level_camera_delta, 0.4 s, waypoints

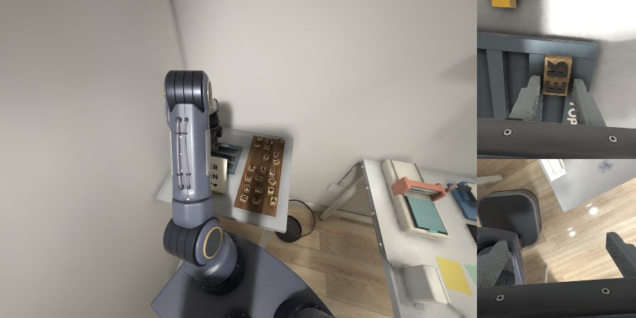R 530 249 -60, 0 100 0, 81 0 -59, 110. L -119 646 592, 0 100 0, 24 0 97, 36. Base. Head 36 52. Camera 1484, 0 79 62, 100 0 0

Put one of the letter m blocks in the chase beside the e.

R500500500500500500500 L522473501500514500500 B500500500 E499500
